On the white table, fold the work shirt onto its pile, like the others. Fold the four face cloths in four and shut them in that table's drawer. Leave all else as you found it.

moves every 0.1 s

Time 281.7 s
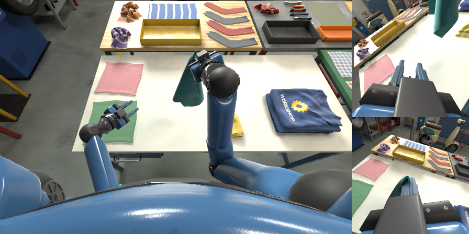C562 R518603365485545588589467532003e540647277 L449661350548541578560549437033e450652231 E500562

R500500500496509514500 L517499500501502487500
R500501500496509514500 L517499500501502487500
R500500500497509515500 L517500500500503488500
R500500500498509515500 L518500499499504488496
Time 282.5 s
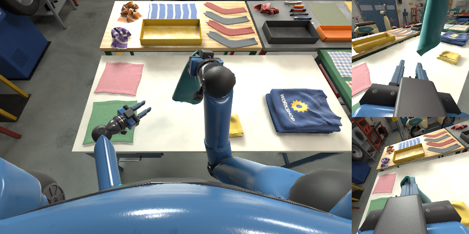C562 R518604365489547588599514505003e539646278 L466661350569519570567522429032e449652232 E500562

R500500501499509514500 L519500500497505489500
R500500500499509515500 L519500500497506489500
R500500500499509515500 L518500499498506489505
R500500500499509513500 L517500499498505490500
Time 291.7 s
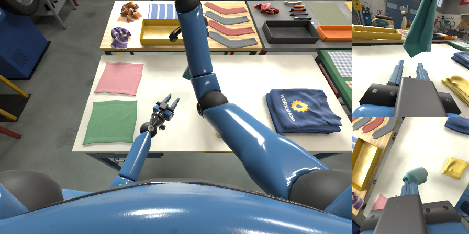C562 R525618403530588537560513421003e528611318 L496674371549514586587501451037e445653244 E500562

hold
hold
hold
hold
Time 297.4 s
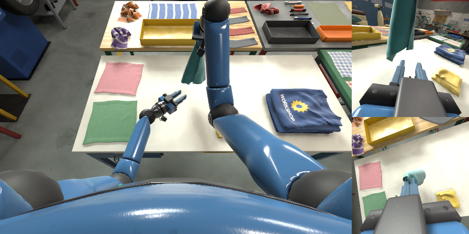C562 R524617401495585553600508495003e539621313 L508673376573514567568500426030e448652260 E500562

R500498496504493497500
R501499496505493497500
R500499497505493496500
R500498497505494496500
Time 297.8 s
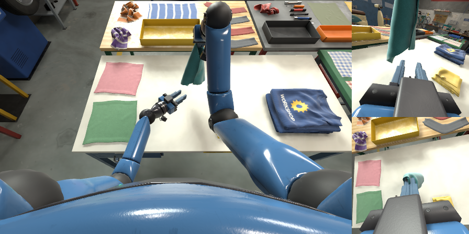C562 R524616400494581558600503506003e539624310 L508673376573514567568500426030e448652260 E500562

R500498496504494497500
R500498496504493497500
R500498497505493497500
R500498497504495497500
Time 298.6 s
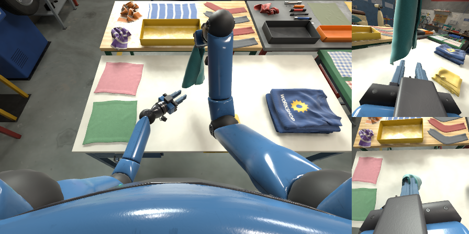C562 R525616398491577564598496518003e541628307 L508674376573514567568500426030e448652260 E500562

hold
hold
hold
hold
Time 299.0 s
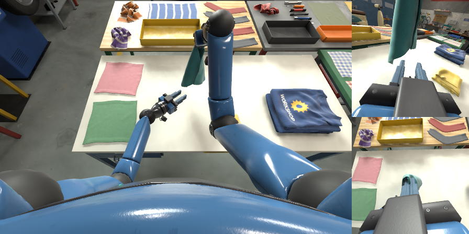C562 R525616398491577564598496518003e541628307 L508674376573514567568500426030e448652260 E500562

hold
hold
hold
hold
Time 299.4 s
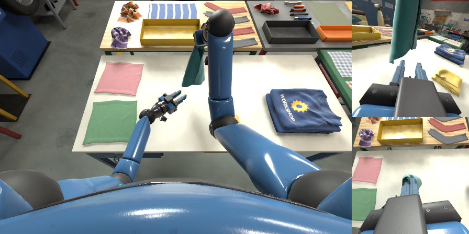C562 R525616398491577564598496518003e541628307 L508674376573514567568500426030e448652260 E500562

hold
hold
hold
hold
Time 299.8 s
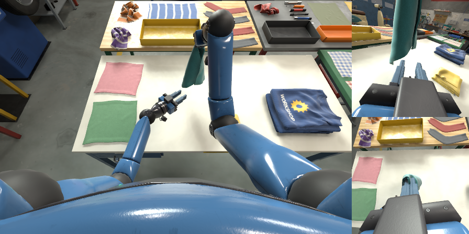C562 R525616398491577564598496518003e541628307 L508674376573514567568500426030e448652260 E500562

hold
hold
hold
hold
R499499500501499497500 L498499498
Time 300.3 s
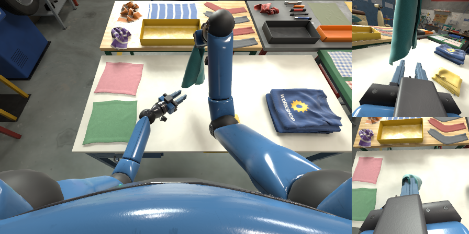C562 R525616398491577564598496518003e541628307 L508674376573514567568500426030e448652260 E500562

R498498499501499494500 L495499497499499500500
R498498499501499490500 L492499495499498500500
R497498499501499487500 L490498494500498500500
R496499499501499486500 L490497494500498501500
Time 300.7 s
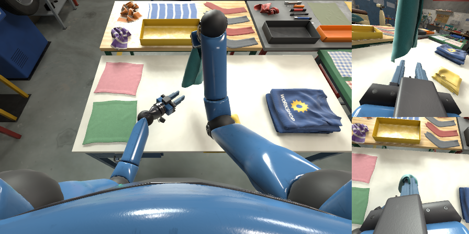C562 R524615398501576565596482520003e537628306 L505673374571515569569500428030e447652256 E500562

R496499500501499486500 L490498494499498501504
R497498500501499486500 L490498495499497500500
R497498500501498486500 L491498495500497500500
R496498500501498486500 L491498495500498501500
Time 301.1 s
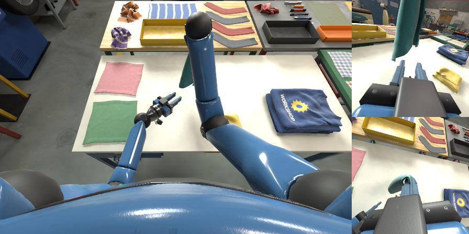C562 R522615398514574566591464521003e532627305 L501673372569516571572499430030e446653252 E500562

R496498499501499486500 L491498496500498501500
R495498499501499485500 L492499496499497500500
R495498500501499486500 L492498497499497500500
R495499500499502487500 L492499497500497501500
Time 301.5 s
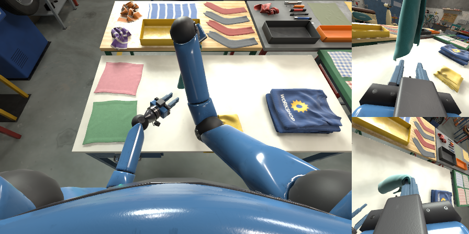C562 R520614398530568567579443523003e527627304 L497672370566517573575499434034e445653248 E500562

R496500499497506488500 L492499497500497501500
R496500498496507489500 L492499498499497500503
R495499498496507489500 L492498498499497500500
R494499498496507488500 L493498497500497500500
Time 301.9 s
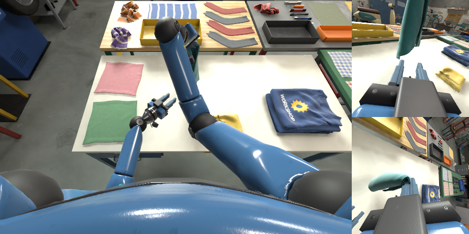C562 R518614398548564560570431519003e521623305 L493671369562519576578499437034e445653245 E500562

R494499498496507488500 L493499497500497500500
R494499497496507489500 L493499498500497500503
R494498497496507489500 L494499498499497501496
R494499498496507489500 L494499498499497501500
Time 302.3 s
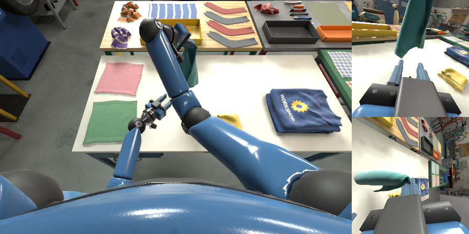C562 R515614397565558550558420517003e515617307 L490671368558520579581499441038e445653243 E500562

R494500499496507489500 L494499498500497500500
R493500498496507489500 L494499499500497500506
R492499498496507489500 L494499499499497501500
R494499498497505491500 L495499499499497501500
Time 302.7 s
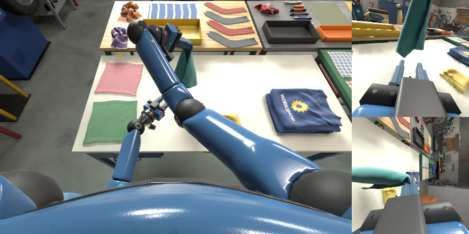C562 R512614396579548538545412516003e509609310 L487671367554521581583500445033e444653240 E500562

R496499498498503494500 L497499500
R498499499499502497500
hold
hold
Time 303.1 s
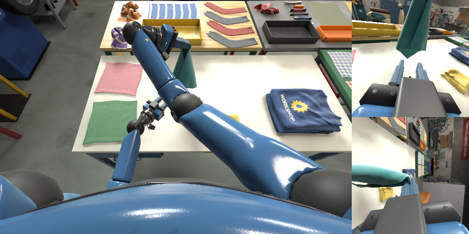C562 R511613396583544535541410516003e507605311 L486670367553521582584500446034e444653240 E500562

hold
hold
hold
R500500499500500499500
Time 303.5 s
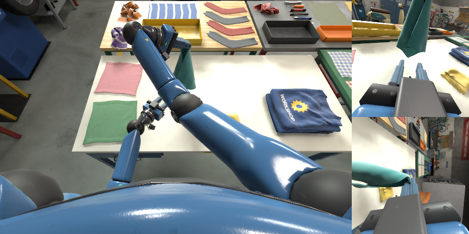C562 R511614396583544535541410516003e507605311 L486670367553521582584500446034e444653240 E500562

hold
R500500500
hold
hold
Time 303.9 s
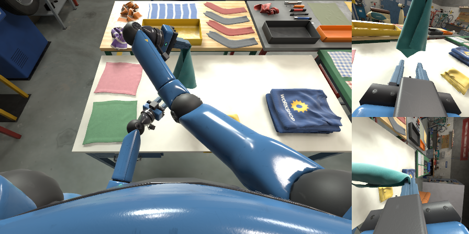C562 R511614396583544535540410516003e507605311 L486670367553521582584500446034e444653240 E500562

hold
hold
hold
hold
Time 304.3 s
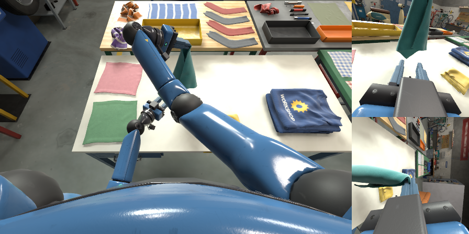C562 R511614396583544535540410516003e507605311 L486670367553521582584500446034e444653240 E500562

hold
hold
hold
hold
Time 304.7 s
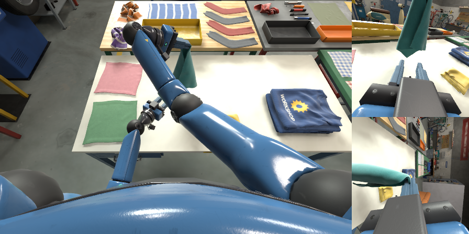C562 R511614396583544535540410516003e507605311 L486670367553521582584500446034e444653240 E500562

hold
hold
hold
hold
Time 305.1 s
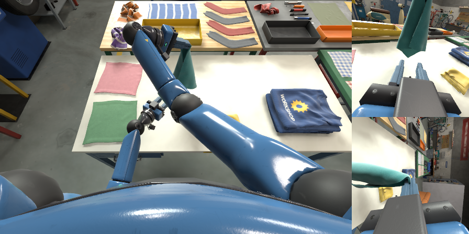C562 R511614396583544535540410516003e507605311 L486670367553521582584500446034e444653240 E500562

hold
hold
hold
hold
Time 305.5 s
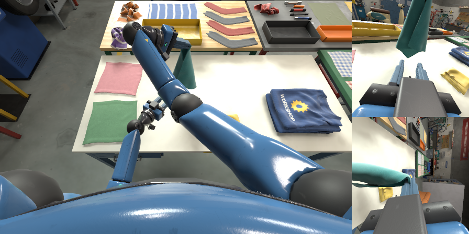C562 R511614396583544535540410516003e507605311 L486670367553521582584500446034e444653240 E500562

hold
hold
hold
hold
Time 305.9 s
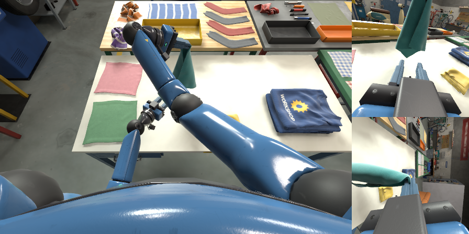C562 R511614396583544535540410516003e507605311 L486670367553521582584500446034e444653240 E500562

hold
hold
hold
hold
